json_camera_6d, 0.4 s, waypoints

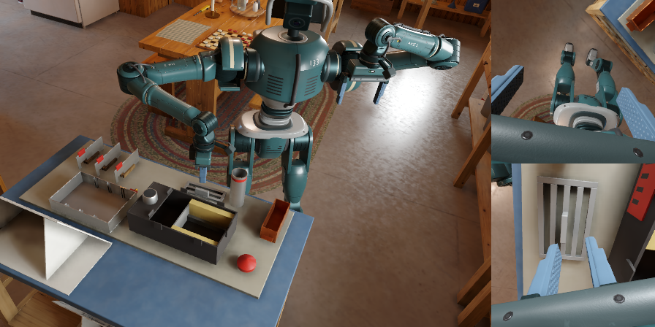R -140 39 1271, -9 75 65, 1 66 -76, 30. L 341 -194 1165, -9 75 65, -99 3 -17, 110. Base. Camera 1000, 9 -75 -65
{"right": {"position": [-0.140, 0.039, 1.271], "rotation": [0.996, 0.064, 0.068, 0.009, 0.655, -0.755], "gripper": 0.030}, "left": {"position": [0.341, -0.194, 1.165], "rotation": [0.144, 0.658, -0.739, -0.985, 0.026, -0.169], "gripper": 0.110}, "base": [0.000, 0.000, 0.000]}

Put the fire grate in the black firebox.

{"right": {"position": [-0.150, 0.063, 1.315], "rotation": [0.946, 0.271, -0.178, -0.311, 0.600, -0.737], "gripper": 0.030}, "left": {"position": [0.341, -0.194, 1.165], "rotation": [0.144, 0.657, -0.740, -0.985, 0.026, -0.169], "gripper": 0.110}, "base": [0.000, 0.000, 0.000]}
